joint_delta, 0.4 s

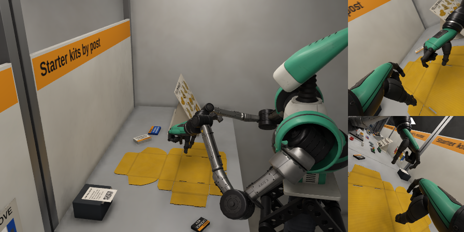R joints 27 45 -22 103 93 -54 -46, 509 -133 113, 21 42 -88, 41 78 47, 44, tips 15 3 125, 15 82 116, 6 44 75, -10 40 66, -21 39 60. L joints 42 19 -36 116 28 -81 23, 506 -2 178, 18 -16 -97, -86 46 -23, 44, tips 15 -4 127, 15 -82 116, 6 -43 75, -10 -40 66, -21 -39 60. Torso joints 298. Base. Camera 190 1163 809, 26 -89 -38, -96 -28 0

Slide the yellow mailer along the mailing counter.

R489494498491500507482486t501513483i500496492m500500500r500499500l501500500 L396582477453713824183492t500492487i501504492m500500500r500500500l500500500
